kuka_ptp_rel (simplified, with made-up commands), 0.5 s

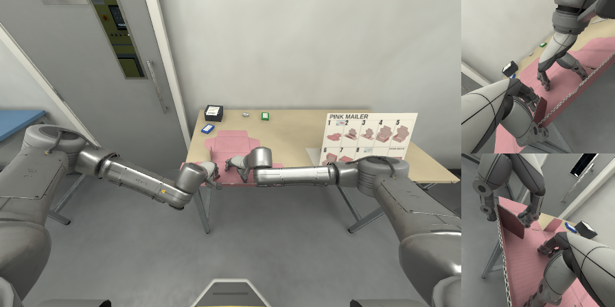R joints 57 42 -83 109 31 -47 52, 598 -25 17, 2 1 -100, 72 70 3, 104, tips 9 -8 133, 24 111 135, 7 114 135, -11 113 131. L joints 71 49 -107 127 11 -71 110, 543 82 52, 9 -2 -100, -98 19 -9, 42, tips 14 -22 134, 25 -81 135, 7 -80 135, -11 -82 131. Torso joints 815. Base. Head 0 45. Camera 134 -1 637, 71 0 -71, 0 -100 0

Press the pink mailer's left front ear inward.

R: GRIP(103.0)
R: SET_middle({middle_x -0.9, middle_y -1.1, middle_z -0.8})
L: PTP_REL {A1 0.28, A2 -0.49, A3 0.38, A4 -0.66, A5 0.70, A6 0.21, A7 -0.28}
L: GRIP(39.2)
L: SET_index({index_x -0.2, index_y -1.1, index_z 0.2})
L: SET_middle({middle_x 0.0, middle_y 9.8, middle_z -0.1})
L: SET_ring({ring_x 0.1, ring_y 9.1, ring_z 0.0})
